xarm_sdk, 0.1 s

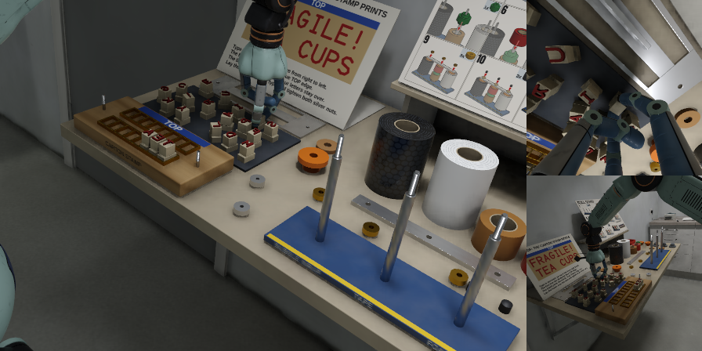R 572 -42 35, 0 1 -100, 22 -97 -1, 27, tips 0 28 102, 16 8 147, -16 8 147. Base. Camera -232 -695 589, 66 50 -56, 66 -74 11
arm.set_servo_cartesian([572.1, -41.7, 34.8, -179.4, 0.1, 12.9])
arm.set_gripper_position(160)
arm.move_thumb(0.0, 28.5, 102.3)
arm.move_index(16.2, 8.0, 147.1)
arm.move_middle(-15.9, 7.5, 147.4)
base.move(0.0, 0.0, 0.0)

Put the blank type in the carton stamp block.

arm.set_servo_cartesian([572.2, -41.5, 34.3, -179.4, 0.1, 12.9])
arm.set_gripper_position(72)
arm.move_thumb(0.0, 28.4, 102.3)
arm.move_index(5.5, 7.1, 143.2)
arm.move_middle(-4.9, 5.7, 142.5)
